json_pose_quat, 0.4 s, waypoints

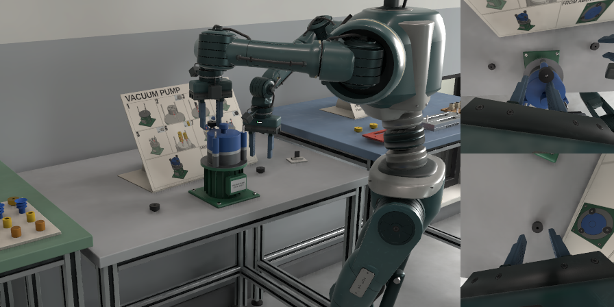R 419 -179 65, 0 -1 -100, 100 3 0, 46. L 492 35 207, 0 1 -100, -72 -70 -1, 36. Base. Camera -211 1540 655, 37 -87 -31, -92 -39 0
{"right": {"position": [0.419, -0.179, 0.065], "rotation": [0.002, 0.696, 0.718, -0.001], "gripper": 0.046}, "left": {"position": [0.492, 0.035, 0.207], "rotation": [0.003, -0.922, 0.388, 0.001], "gripper": 0.036}, "base": [0.000, 0.000, 0.000]}

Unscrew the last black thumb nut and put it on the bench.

{"right": {"position": [0.419, -0.179, 0.064]}, "left": {"position": [0.492, 0.027, 0.207], "rotation": [0.002, -0.922, 0.387, 0.000]}}
